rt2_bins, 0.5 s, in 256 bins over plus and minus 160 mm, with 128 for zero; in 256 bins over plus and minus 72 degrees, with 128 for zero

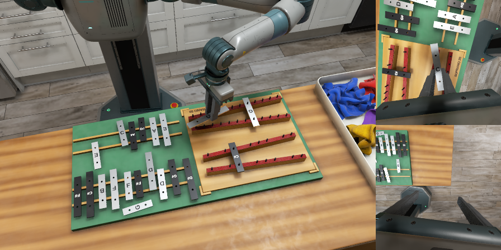R 480 -363 1141, 0 0 -100, 0 -100 0, 128. L 477 350 901, 2 -5 -100, -89 -46 0, 21. Base. Camera 1095 259 1727, -57 1 -82, 6 100 -3

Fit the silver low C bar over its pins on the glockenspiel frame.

0 128 128 128 128 128 128 0 107 225 128 129 130 195 255 128 128 128
